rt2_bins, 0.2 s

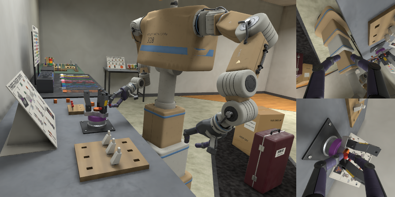R 299 -116 121, 88 21 -42, 33 34 88, 9, tips 0 -13 146, 0 13 147. L 271 418 117, -19 -67 -72, 74 -58 34, 26, tips 0 21 146, 0 -21 147. Base. Camera 816 793 422, -63 -74 -24, -77 63 8

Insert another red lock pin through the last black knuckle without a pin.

0 131 125 129 130 131 128 255 128 128 128 128 128 128 128 128 128 128 128 128 204 128 128 128 128 128 128 128 128 128
